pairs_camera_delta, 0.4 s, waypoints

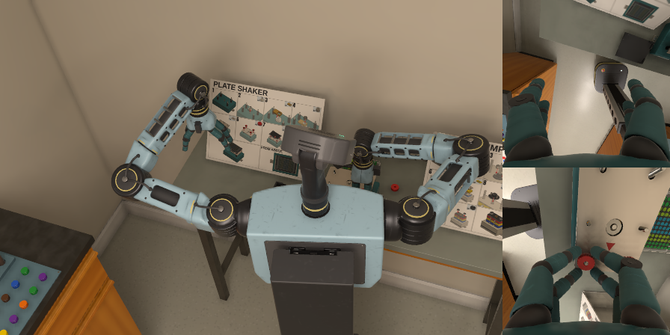R 355 74 1934, 12 65 75, 27 -75 61, 11, tips 19 -14 131, 19 14 131, -19 14 131, -19 -14 131. L -131 -73 1819, 12 66 74, 98 1 -17, 112, tips 19 66 131, 19 -66 131, -19 -66 131, -19 66 131. Base. Camera 1638, -12 -65 -75

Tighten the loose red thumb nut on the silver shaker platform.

R: position x=+0 y=+0 z=+0 rotation rx=-7.6 ry=-40.0 rz=-45.5 grip=-1 thumb thumb_x=+0 thumb_y=+0 thumb_z=-1 index index_x=+0 index_y=+0 index_z=+0 middle middle_x=+0 middle_y=+0 middle_z=+0 ring ring_x=+0 ring_y=+0 ring_z=+0 | L: position x=+0 y=+0 z=+0 rotation rx=+0.1 ry=+0.0 rz=+0.0 | base forward=+0 left=+0 turn_left=+0.0
